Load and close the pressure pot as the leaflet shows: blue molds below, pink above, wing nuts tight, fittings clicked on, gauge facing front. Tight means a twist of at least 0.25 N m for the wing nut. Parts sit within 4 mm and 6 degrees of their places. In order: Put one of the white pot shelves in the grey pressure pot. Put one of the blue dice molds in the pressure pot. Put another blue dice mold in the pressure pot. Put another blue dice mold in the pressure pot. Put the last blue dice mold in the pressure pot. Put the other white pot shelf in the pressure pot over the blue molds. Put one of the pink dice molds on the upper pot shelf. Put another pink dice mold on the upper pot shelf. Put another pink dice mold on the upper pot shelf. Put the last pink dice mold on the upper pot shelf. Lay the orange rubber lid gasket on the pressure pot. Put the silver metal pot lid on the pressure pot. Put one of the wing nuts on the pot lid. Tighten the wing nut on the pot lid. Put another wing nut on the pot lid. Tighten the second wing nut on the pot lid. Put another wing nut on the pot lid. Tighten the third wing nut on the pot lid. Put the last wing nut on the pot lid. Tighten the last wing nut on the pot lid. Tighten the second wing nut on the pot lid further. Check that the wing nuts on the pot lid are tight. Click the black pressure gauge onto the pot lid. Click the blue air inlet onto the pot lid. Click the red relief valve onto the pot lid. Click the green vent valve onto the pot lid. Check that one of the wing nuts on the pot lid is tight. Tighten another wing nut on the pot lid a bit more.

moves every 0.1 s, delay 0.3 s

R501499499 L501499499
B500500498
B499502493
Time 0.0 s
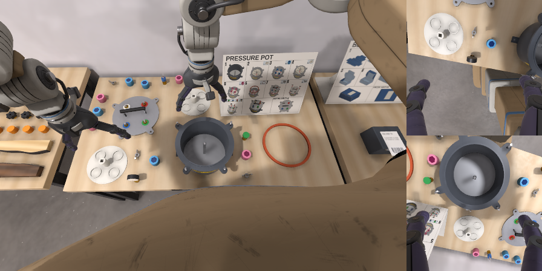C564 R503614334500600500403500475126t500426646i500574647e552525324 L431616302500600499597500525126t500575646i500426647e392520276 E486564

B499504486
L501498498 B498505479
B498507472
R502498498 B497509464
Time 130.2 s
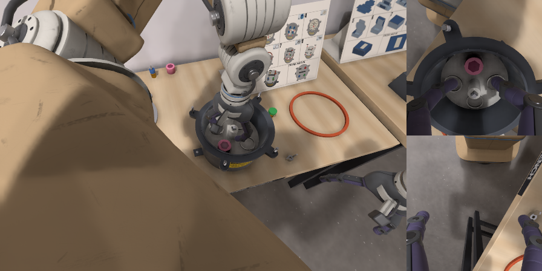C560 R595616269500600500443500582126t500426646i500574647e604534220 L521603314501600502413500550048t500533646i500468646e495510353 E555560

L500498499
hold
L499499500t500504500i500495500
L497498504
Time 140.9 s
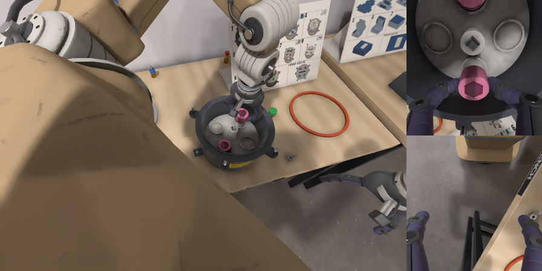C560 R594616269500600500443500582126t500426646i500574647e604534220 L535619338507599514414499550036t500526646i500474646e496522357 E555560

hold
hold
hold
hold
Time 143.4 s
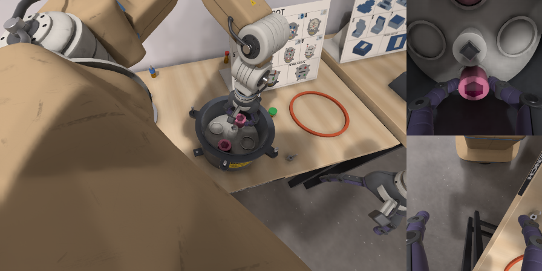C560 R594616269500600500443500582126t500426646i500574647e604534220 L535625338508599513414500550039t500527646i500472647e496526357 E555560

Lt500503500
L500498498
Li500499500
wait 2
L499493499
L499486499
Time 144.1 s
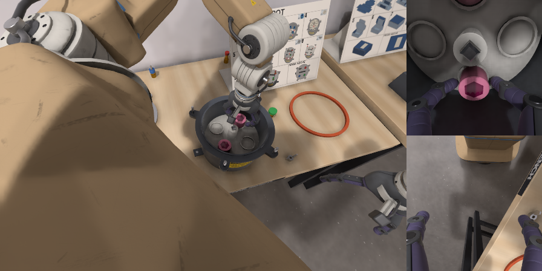C560 R594616269500600500443500582126t500426646i500574647e604534220 L535625338507599513414500550048t500533646i500468646e496526357 E555560

L500478499
L500472500
L500467499
L500463497
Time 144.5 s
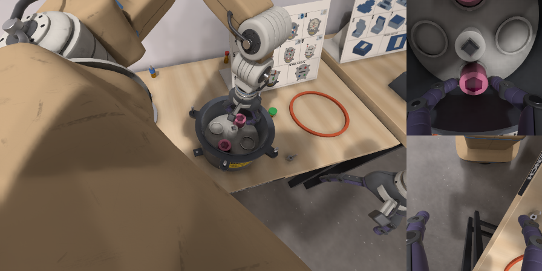C560 R594616269500600500443500582126t500426646i500574647e604534220 L535620338508599513414500550048t500533646i500468646e495522357 E555560

L500465497
L499470497
L499477498e495483495
L499484499e497485495
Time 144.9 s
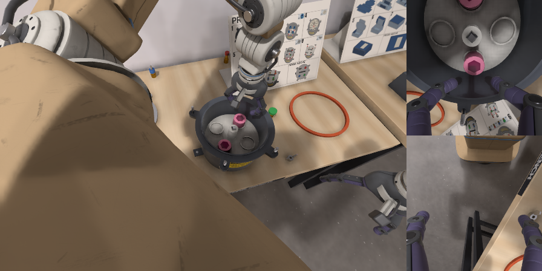C560 R594616269500600500443500582126t500426646i500574647e604534220 L535606338508599514414500550048t500533646i500468646e491513357 E555560

L499491499
L500496498500500500500
hold
hold
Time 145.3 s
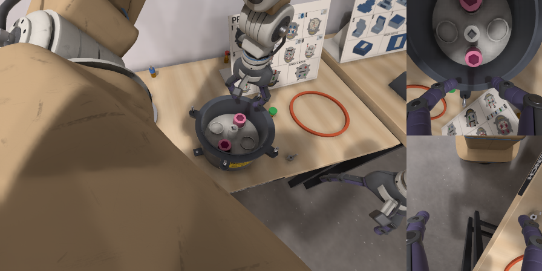C560 R595616269500600500443500582126t500426646i500574647e604534220 L535599338508599514414500550048t500533646i500468646e489508355 E555560

L495499503t500504500i500496500
L490499508499501501500
L485498514498502502500t500504500
L481498520497502502500i500498500
L476498526496502502500
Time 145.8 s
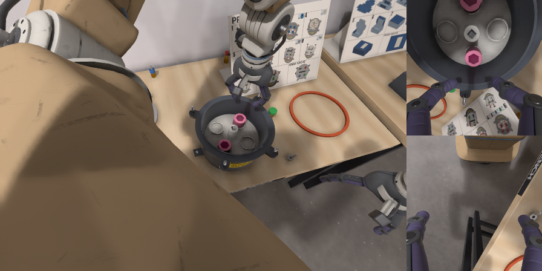C560 R594616269500600500443500582126t500426646i500574647e604534220 L534599339508599513414500551052t500534646i500466646e486508356 E555560

L471498530496503503500
L467500533496504503500e465508507
L467502533497504503500e468508504
L468506532497504503500
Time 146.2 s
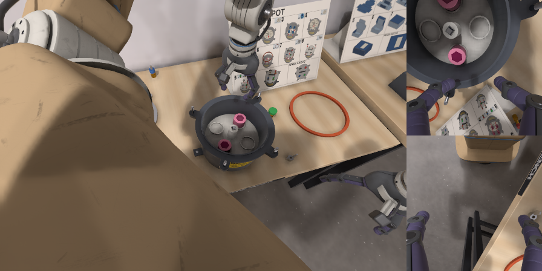C560 R594616269500600500443500582126t500426646i500574647e604534220 L526599348506599508415500553056t500537646i500464646e476510360 E555560

L469510531498504502500
L468514530499504502500
L469517528500504501500
L471520528501504501500
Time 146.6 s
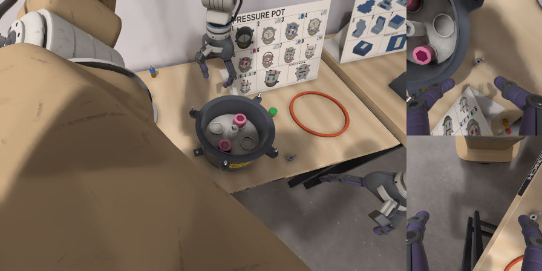C560 R595616269500600500443500582126t500426646i500574647e605534219 L511601364502600501419501559057t500537646i500464646e457517362 E555560

L471522527501505500500
L470522527501505500500
L468520527502505500500
L465519525502505500500
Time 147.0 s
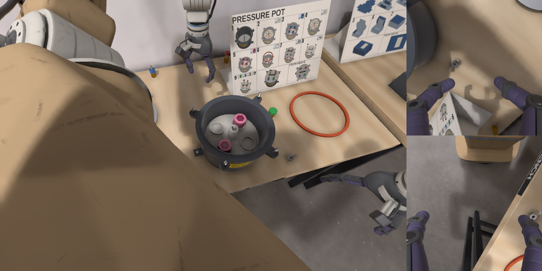C560 R595616269500600500443500582126t500426646i500574647e605534219 L499608375500600500422501563057t500537646i500464646e451522362 E555560

L463518521501505500500e484518497
L459515517501505500500e481518494
L453511513501505501500
L453505505501505500500
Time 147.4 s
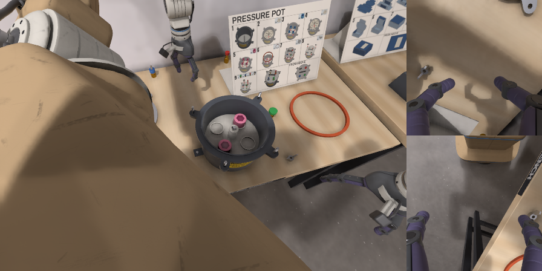C560 R595616269500600500443500582126t500426646i500574647e605534219 L484619389501600500428501569057t500537646i500464646e441531361 E555560

L454501499501505500500
L454500496501505501500e473510484
Re499499503 L454501495501504501500e476504484
L452501494501504501500e476500484
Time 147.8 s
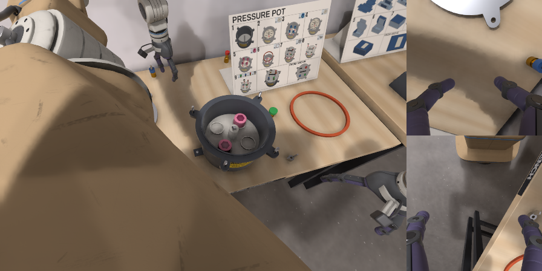C560 R595615269500600500443500582126t500426646i500574647e605534219 L464624393501600500433501575057t500537646i500464646e428538355 E555560

L452500493501504501500e478497484
L452499490500504500500e479492482
L452498488500504500500e480487482
L452498486500504501500e483483483
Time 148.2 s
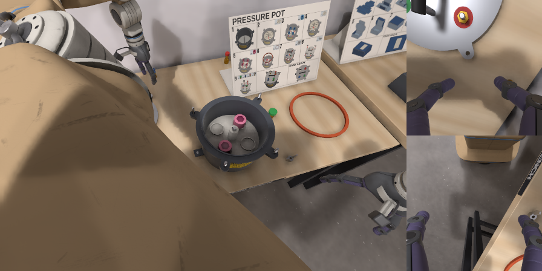C560 R595616269500600500443500582126t500426646i500574647e605535219 L443626392501600501438500579057t500537646i500464646e417540347 E555560

L455497485500504501500e486482484
L454496484501504500500e487484483
L456496484501504500500e488490483
L455497483500504500500e490494485
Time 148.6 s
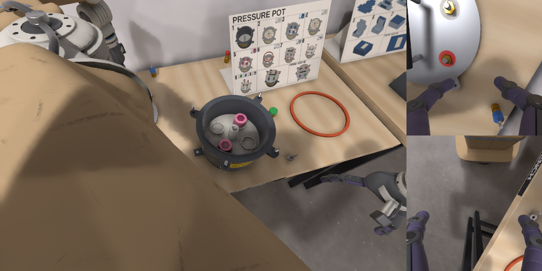C560 R595615269500600500443500582126t500426646i500574647e605534219 L423625387501600500444500583057t500537646i500464646e409532339 E555560

L456499482500503500500
L456500480500503501500
L455501478500503501500
L458502478500503500500
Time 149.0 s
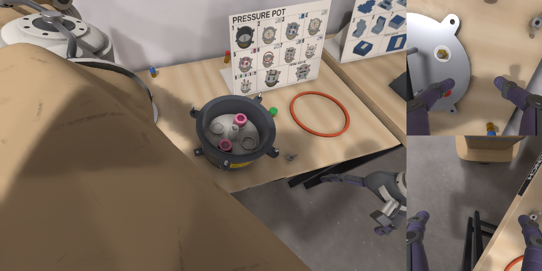C560 R595615269500600500443500582126t500426646i500574647e605534219 L403624381501600500449500586057t500537646i500464646e404528331 E555560

L461504478500503500500
L466504481
L473503485501502501500
L481502490e498509498
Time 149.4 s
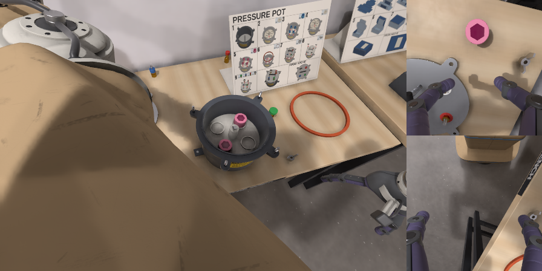C560 R595615269500600500443500582126t500426646i500574647e606534219 L385625372501600500453500588057t500537646i500464646e402527327 E555560

L487501493
L493500496500500500500
hold
hold
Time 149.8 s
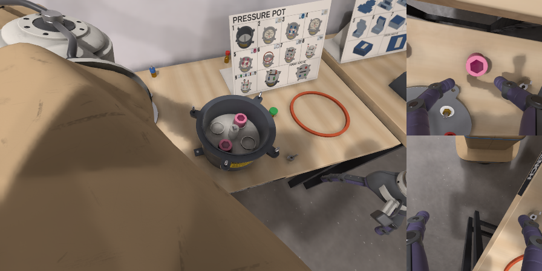C560 R595616269500600500443500582126t500426646i500574647e606534219 L374628367501600501455499589057t500537646i500464646e401530325 E555560

hold
hold
L500504499
L499509499
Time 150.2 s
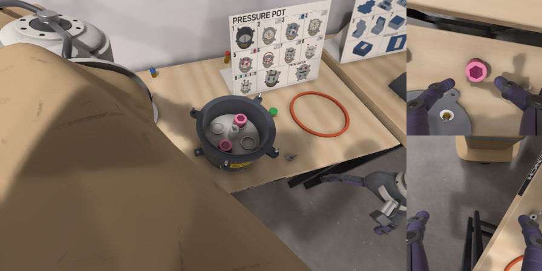C560 R595616269500600500443500582126t500426646i500574647e606535219 L373628367501600501455500589057t500537646i500464646e401531326 E555560

L500514501
L500518501
L500520501
L499519500
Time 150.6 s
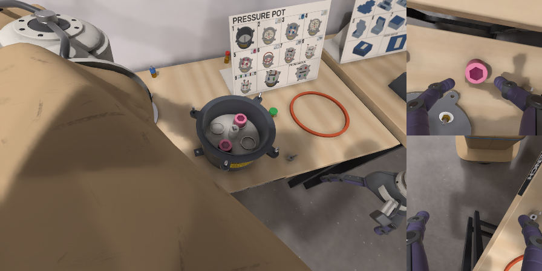C560 R595616269500600500443500582126t500426646i500574647e606535219 L373631367501600500455500589057t500537646i500464646e401534327 E555560

L500515500
L501509499
L501504499
hold
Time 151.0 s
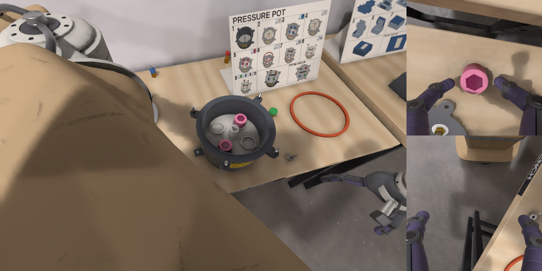C560 R595616269500600500443500582126t500426646i500574647e606535219 L373640368501600500455500589057t500537646i500464646e403541330 E555560

hold
hold
L499498497
hold
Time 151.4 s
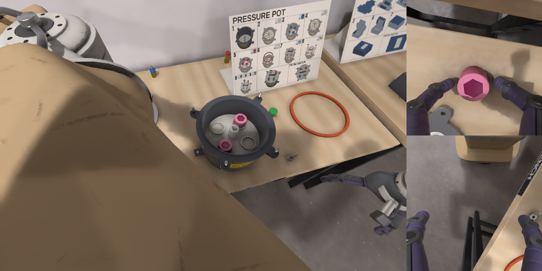C560 R595616269500600500443500582126t500426646i500574647e606535219 L373642368501600501455500589057t500537646i500464646e404542330 E555560

L500498497
hold
hold
hold
Lt500495500i500505500
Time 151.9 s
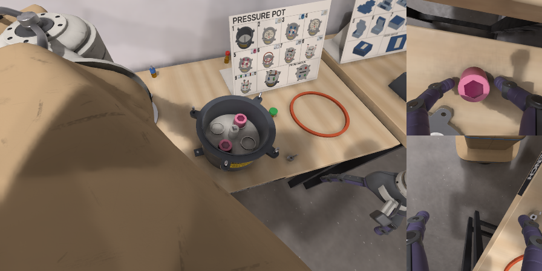C560 R595616269500600500443500582126t500426646i500574647e606535219 L373642367501600501455500589057t500537646i500464646e403542330 E555560

hold
Lt500495500
Lt500495500i500505500
Lt500495500i500505500
Lt500495500i500505500
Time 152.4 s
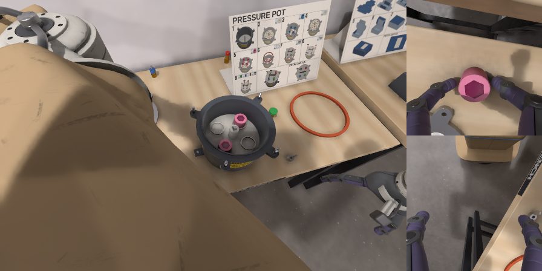C560 R595616269500600500443500582126t500426646i500574647e606535219 L373642367501600501455500589049t500533646i500467646e403541330 E555560

Lt500495500i500505500
Lt500501500i500501500
Lt500495499i500507499
Lt500490497i500514496
Lt500486496i500520494
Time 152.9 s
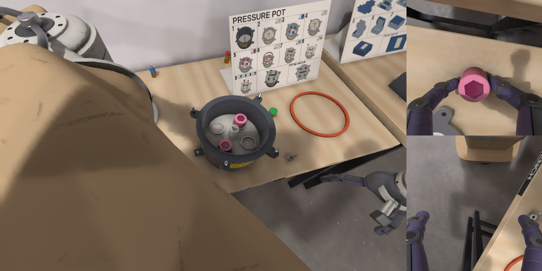C560 R595616269500600500443500582126t500426646i500574647e606535219 L373642367501600501455500589037t500527646i500473646e403541330 E555560

hold
Lt500486496i500520494
L500495498
L500490498
L501482498
L504475499
L511472504
L522472509
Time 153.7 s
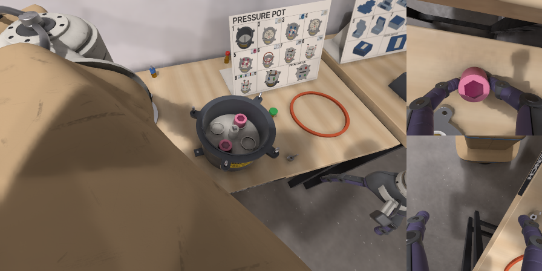C560 R595616269500600500443500582126t500426646i500574647e606535219 L373640367500600501455500589036t500526646i500474646e402538329 E555560

L532476514e502488502
L539483516
L543488517
L545490518499501499500
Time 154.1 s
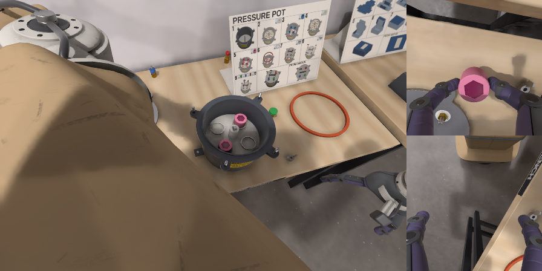C560 R595616269500600500443500582126t500426646i500574647e606535220 L379629370500600501455499589036t500526646i500474646e402530327 E555560

L544492518
L544494517
L542496516500501500500
L543498516e514509520
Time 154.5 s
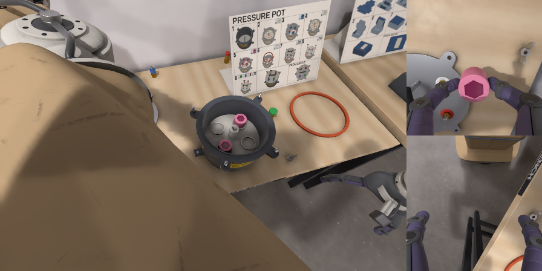C560 R595616269500600500443500582126t500426646i500574647e606535220 L398624379500600500456500590036t500526646i500474646e404529332 E555560

L543499516500501499500
L545499517
L545500516500502500500
L546500513500502500500
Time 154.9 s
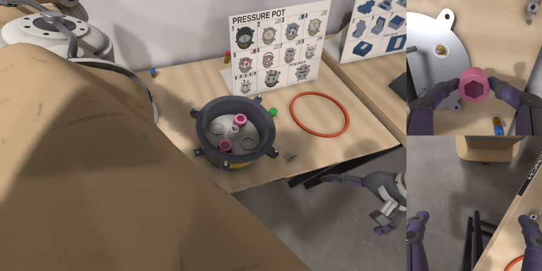C560 R595616269500600500443500582126t500426646i500574647e605535219 L416623386500600500456500590036t500526646i500474646e410531339 E555560

L546500511501502499500
L546499507501502499500
L547498505500503500500
L548498502500503500500
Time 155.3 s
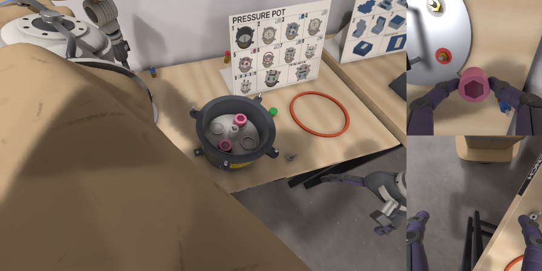C560 R595616269500600500443500582126t500426646i500574647e605534219 L436624393500600500459500591036t500526646i500474646e419534348 E555560

L548496499500503500500
L548493494500504500500
L545489489500505500500
L541486484500506499500
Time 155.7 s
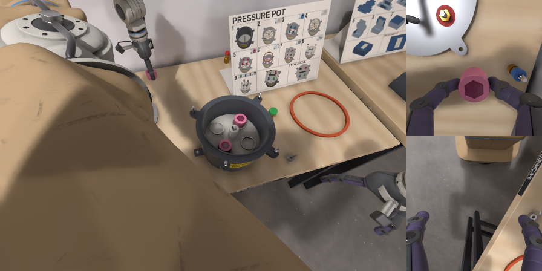C560 R595616269500600500443500582126t500426646i500574647e605534219 L457624395501600500462500593036t500526646i500474646e429537355 E555560

L539483479500507499500
L536481475500507500500
L536478473500508500500
L533478472499507500500
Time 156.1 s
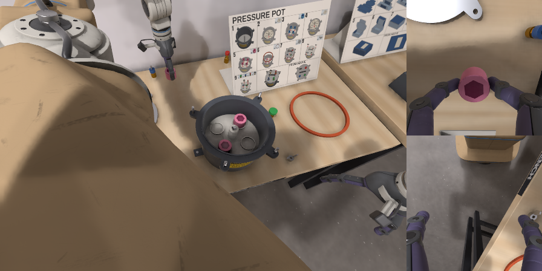C560 R595616269500600500443500582126t500426646i500574647e605534219 L475620390501600500470500595036t500526646i500474646e436538359 E555560

L532477471499507500500
L532477469499508500500e525476505
L534477468499508500500e529472503
L535479470499508500500e532471501
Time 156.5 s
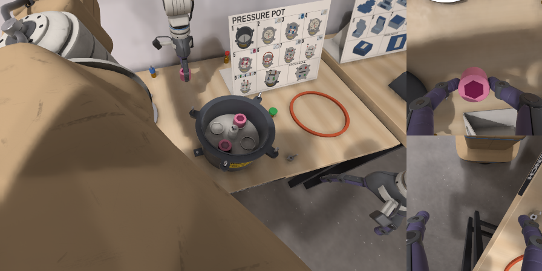C560 R595616269500600500443500582126t500426646i500574647e605534219 L491611379501600501480500598036t500526646i500474646e444530362 E555560

L534481469499509500500e533475500
L533485466499510499500e533481499
L531490462499510499500e534486498
L529493461499511499500
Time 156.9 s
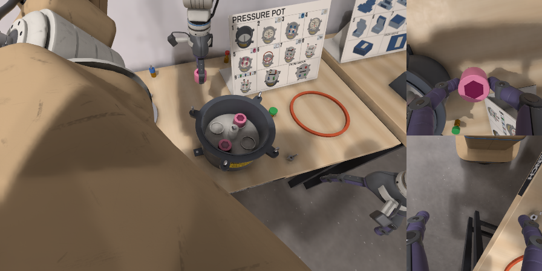C560 R595615269500600500443500582126t500426646i500574647e605534219 L505602367500600501493499600036t500526646i500474646e456517362 E555560

L528495459499512500500
L527498459499512500500
L527499459499512499500
L527499460499513499500
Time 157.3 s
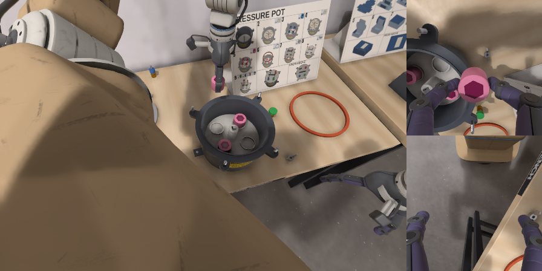C560 R595616269500600500443500582126t500426646i500574647e605534219 L519599351501600500508500600036t500526646i500474646e471512361 E555560

L526501461500513500500e541494485
L525503461500512500500e541495483
L522508463499511499500e537502485
L518516468499511499500e533510488
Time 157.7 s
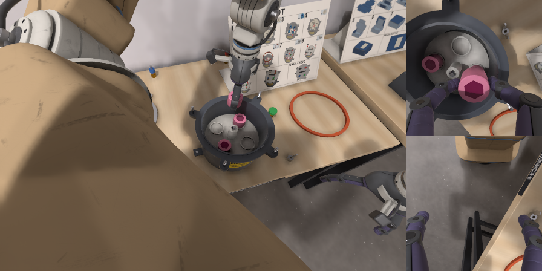C560 R595616269500600500443500582126t500426646i500574647e605534220 L530599335501600500527500596036t500526646i500474646e488509356 E555560

L512524478499509499500e526516491
L507528487499507499500e518521496
L503528494500505499500e511526501
L500526497500504499500e506524503
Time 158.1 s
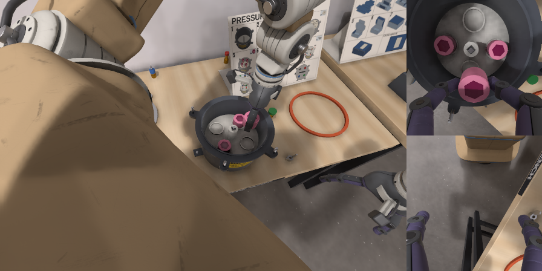C560 R594616269500600500443500582126t500426646i500574647e604535220 L539605321501600500543500590036t500526646i500474646e502513350 E555560

L499522499500503499500
L499516499500502499500
L499510499500501499500
L499504499
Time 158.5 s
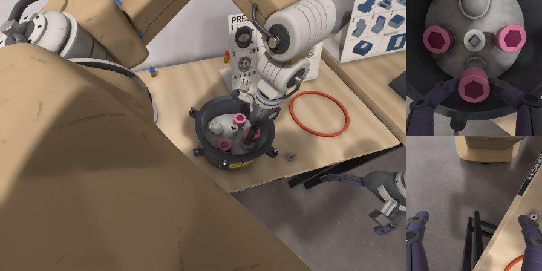C560 R594615269500600500443500582126t500426646i500574647e604534220 L540616318501600499549500587036t500526646i500474646e506520350 E555560

hold
hold
L499500499
L499502500
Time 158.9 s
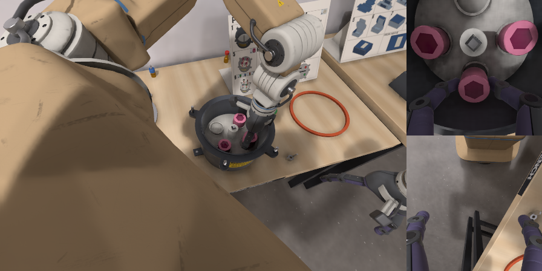C560 R594615269500600500443500582126t500426646i500574647e604534220 L540621318502600499551500586036t500526646i500474646e507524351 E555560

L499503500
L500502499
L499503499
L499504500
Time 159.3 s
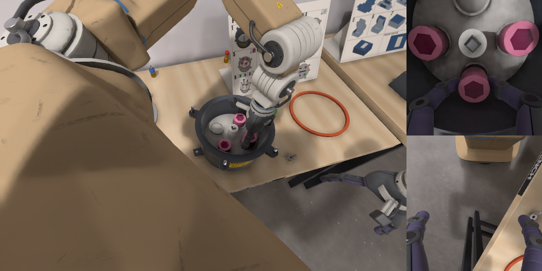C560 R594615269500600500443500582126t500426646i500574647e604534220 L540622318502600499550500586036t500526646i500474646e507525351 E555560

L499504500
L500503499
L500502499
L499500499
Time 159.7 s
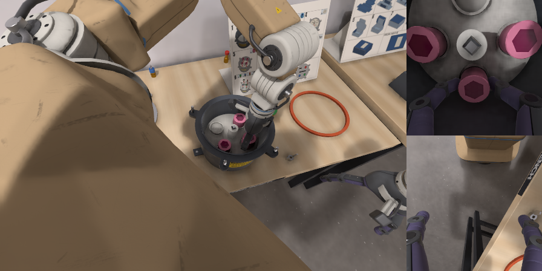C560 R594615269500600500443500582126t500426646i500574647e604534220 L540625319502600499550500586036t500526646i500474646e507526351 E555560

hold
hold
Lt500490497i500515495
Lt500497499i500505499
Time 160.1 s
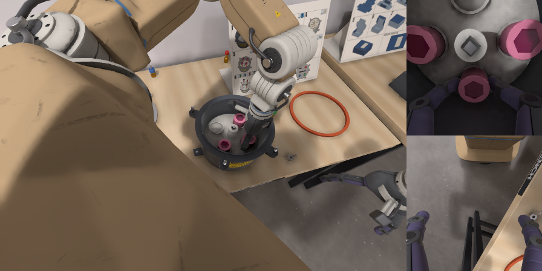C560 R594615269500600500443500582126t500426646i500574647e604534220 L540625319502600499551500586036t500526646i500474646e507527351 E555560

Lt500501500i500499500
Lt500503500i500497500
Lt500505500i500495500
Lt500505500i500495500
hold
Li500499500
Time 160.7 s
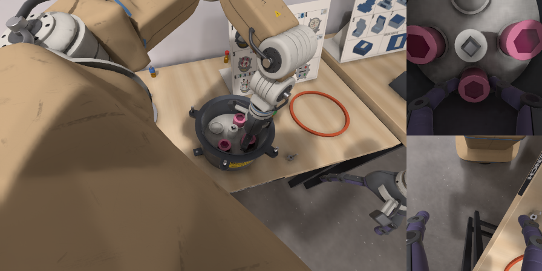C560 R594615269500600500443500582126t500426646i500574647e604534220 L540625319502600499550500586041t500529646i500471647e507527351 E555560

hold
hold
L499493498
L499486498
L500478499
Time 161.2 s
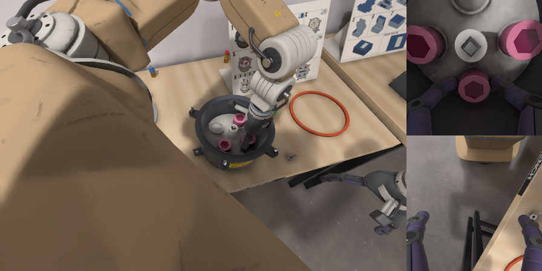C560 R594615269500600500443500582126t500426646i500574647e604534220 L540625319502600499550500586049t500533646i500468647e507527351 E555560

L500472500
L499466500
L498463499e492474498
L499465499
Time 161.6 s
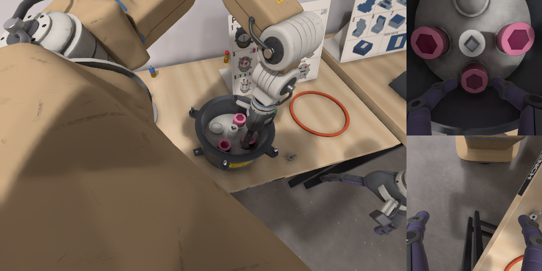C560 R594615269500600500443500582126t500426646i500574647e604534220 L540619319502600499550500586049t500533646i500468647e506523351 E555560

L500471499
L500478499
L500483499
L500491498
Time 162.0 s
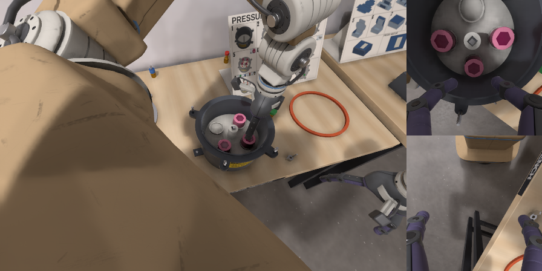C560 R594616269500600500443500582126t500426646i500574647e604534220 L540605319502600499550500586049t500533646i500468647e502513351 E555560

hold
hold
hold
hold
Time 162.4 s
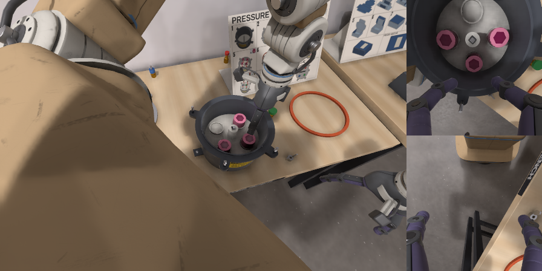C560 R594616269500600500443500582126t500426646i500574647e604534220 L540599319502600499550500586049t500533646i500468647e500509350 E555560

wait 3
L496499503t500504500i500496500
L492499509500499500500
L488498515i500496500
L484497520500499500500
L480497527501498500500
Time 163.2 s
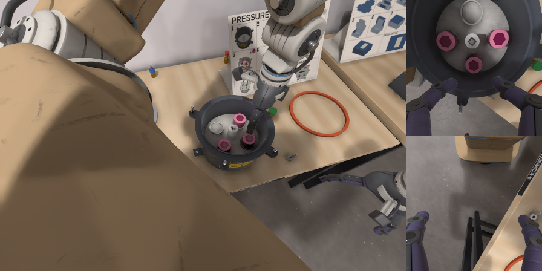C560 R594616269500600500443500582126t500426646i500574647e604534220 L539599320502600499550500586052t500535646i500466647e500510351 E555560

L477497533501498501500
L476498535500498501500e467501511
L475498536500498501500e466495507
L474498538501498500500e466497506
